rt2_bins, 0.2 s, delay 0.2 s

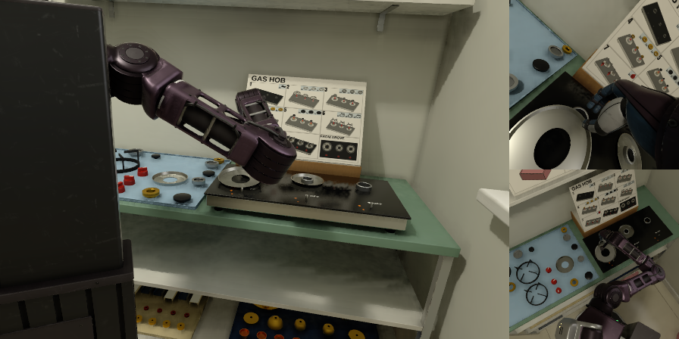R 257 -490 128, 0 -1 -100, 84 -55 1, 20, tips 12 23 105, 20 55 106, 5 55 105, -8 34 55, -18 33 50. Base. Camera -638 -135 417, 87 -37 -33, -37 -93 6

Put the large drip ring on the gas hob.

0 129 128 122 130 129 125 194 128 128 128 128 128 128 128 128 128 128 128 128 128 128 128 128 128 128
